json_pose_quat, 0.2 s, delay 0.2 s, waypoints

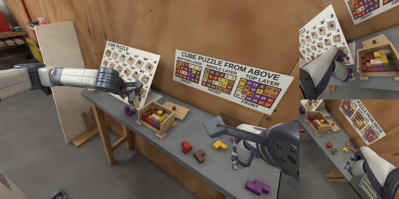R 479 -249 193, 0 0 -100, 94 35 0, 0, tips 15 36 124, 16 57 126, 6 43 74, -10 40 66, -21 39 60. L 577 176 98, 17 -10 -98, -92 -38 -12, 35, tips 15 -13 125, 15 -81 126, 7 -43 74, -9 -40 66, -21 -39 59. Camera 198 -224 516, 62 53 -59, 65 -76 0
{"right": {"position": [0.479, -0.249, 0.193], "rotation": [0.001, 0.572, 0.820, -0.001], "gripper": 0.000, "thumb": [0.015, 0.036, 0.124], "index": [0.016, 0.057, 0.126], "middle": [0.006, 0.043, 0.074], "ring": [-0.010, 0.040, 0.066], "little": [-0.021, 0.039, 0.060]}, "left": {"position": [0.577, 0.176, 0.098], "rotation": [0.005, -0.824, 0.559, -0.098], "gripper": 0.035, "thumb": [0.015, -0.013, 0.125], "index": [0.015, -0.081, 0.126], "middle": [0.007, -0.043, 0.074], "ring": [-0.009, -0.040, 0.066], "little": [-0.021, -0.039, 0.059]}}

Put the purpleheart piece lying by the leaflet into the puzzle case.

{"right": {"position": [0.480, -0.250, 0.193], "index": [0.016, 0.056, 0.126]}, "left": {"position": [0.572, 0.190, 0.095], "rotation": [0.002, -0.882, 0.451, -0.137], "gripper": 0.034, "ring": [-0.010, -0.041, 0.066]}}
